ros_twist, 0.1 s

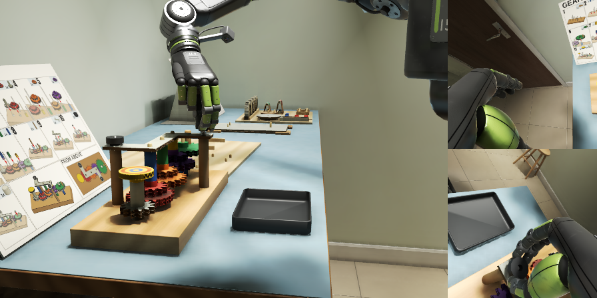R 387 -341 977, 0 0 -100, -3 100 0, 22, tips 15 27 124, 24 64 125, 6 65 125, -10 43 56, -22 42 51. L 424 -45 1273, 0 0 -100, -100 0 0, 96, tips 15 12 123, 21 -106 124, 4 -106 125, -13 -107 122, -28 -104 102. Base. Camera 665 493 1108, -35 -91 -20, -93 36 0

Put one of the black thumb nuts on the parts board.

right_twist: {linear: {x: 0.003, y: 0.002, z: -0.001}, angular: {x: 0.00, y: 0.00, z: 0.00}}
right_gripper: {position: 0.007}
right_thumb: {thumb_x: 0.010, thumb_y: 0.010, thumb_z: -0.010}
right_index: {index_x: 0.000, index_y: 0.000, index_z: 0.000}
right_middle: {middle_x: 0.002, middle_y: -0.015, middle_z: -0.004}
right_ring: {ring_x: 0.000, ring_y: 0.000, ring_z: 0.000}
right_little: {little_x: 0.000, little_y: 0.000, little_z: 0.000}
left_twist: {linear: {x: 0.000, y: 0.000, z: 0.000}, angular: {x: 0.00, y: 0.00, z: 0.00}}
left_gripper: {position: 0.096}
left_thumb: {thumb_x: 0.000, thumb_y: 0.000, thumb_z: 0.000}
left_index: {index_x: 0.000, index_y: 0.000, index_z: 0.000}
left_middle: {middle_x: 0.000, middle_y: 0.000, middle_z: 0.000}
left_ring: {ring_x: 0.000, ring_y: 0.000, ring_z: 0.000}
left_little: {little_x: 0.000, little_y: 0.000, little_z: 0.000}
cmd_vel: {linear: {x: 0.000, y: 0.000}, angular: {z: 0.00}}
